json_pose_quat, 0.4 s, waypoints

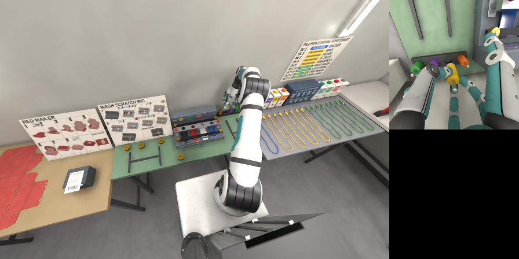R 687 -274 128, 0 19 -98, 86 51 10, 20, tips 0 -18 147, 90 -29 145, 10 13 146, -12 16 146, -99 -32 140. Base. Head -14 54. Camera 14 167 837, 56 -14 -81, -25 -97 0
{"arm": {"position": [0.687, -0.274, 0.128], "rotation": [0.046, -0.490, -0.866, -0.083], "gripper": 0.020, "thumb": [0.000, -0.018, 0.147], "index": [0.090, -0.029, 0.145], "middle": [0.010, 0.013, 0.146], "ring": [-0.012, 0.016, 0.146], "little": [-0.099, -0.032, 0.140]}, "base": [0.000, 0.000, 0.000], "head": [-0.250, 0.950]}

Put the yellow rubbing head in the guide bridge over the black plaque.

{"arm": {"position": [0.674, -0.235, 0.187], "rotation": [0.042, -0.552, -0.829, -0.079], "gripper": 0.006, "thumb": [0.000, -0.007, 0.141], "middle": [0.006, 0.006, 0.142], "ring": [-0.006, 0.008, 0.142], "little": [-0.100, -0.032, 0.140]}}
